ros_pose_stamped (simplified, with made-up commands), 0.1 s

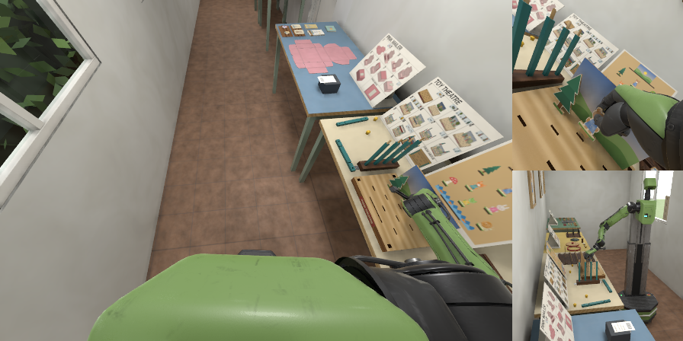R 385 -627 909, 9 -23 -97, 47 -85 25, 0, tips 20 59 116, 21 72 127, 4 65 128, -9 33 67. Base. Camera 117 1 1584, 51 2 -86, 3 -100 0
pose: {position: {x: 0.3850, y: -0.6273, z: 0.9093}, orientation: {x: 0.961, y: 0.246, z: 0.016, w: 0.124}}
gripper: {position: 0.0000}
thumb: {thumb_x: 0.0198, thumb_y: 0.0593, thumb_z: 0.1157}
index: {index_x: 0.0211, index_y: 0.0724, index_z: 0.1274}
middle: {middle_x: 0.0037, middle_y: 0.0648, middle_z: 0.1279}
ring: {ring_x: -0.0093, ring_y: 0.0328, ring_z: 0.0672}
base: {forward: 0.0000, left: 0.0000, turn_left: 0.000}

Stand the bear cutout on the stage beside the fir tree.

pose: {position: {x: 0.3848, y: -0.6265, z: 0.8997}, orientation: {x: 0.961, y: 0.247, z: 0.016, w: 0.124}}
thumb: {thumb_x: 0.0200, thumb_y: 0.0770, thumb_z: 0.1027}
index: {index_x: 0.0210, index_y: 0.0619, index_z: 0.1259}
middle: {middle_x: 0.0045, middle_y: 0.0541, middle_z: 0.1245}
ring: {ring_x: -0.0092, ring_y: 0.0329, ring_z: 0.0672}
